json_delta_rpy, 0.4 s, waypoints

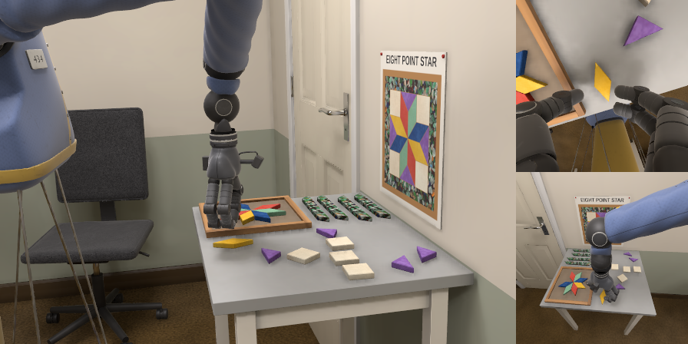R 540 -89 53, 0 0 -100, -31 -95 0, 48, tips 0 -42 169, 15 28 160, -15 29 160. Base. Camera 536 -1298 446, 6 97 -22, 100 -7 -4

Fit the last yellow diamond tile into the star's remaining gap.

{"arm": {"position": {"x": -0.3, "y": -1.1, "z": -6.0}, "rotation": {"roll": -0.3, "pitch": 0.4, "yaw": -0.3}, "grip": 0.22, "thumb": {"thumb_x": 0.0, "thumb_y": 10.6, "thumb_z": -8.7}, "index": {"index_x": 0.0, "index_y": -1.3, "index_z": -0.1}, "middle": {"middle_x": 0.0, "middle_y": -2.8, "middle_z": -0.8}}}
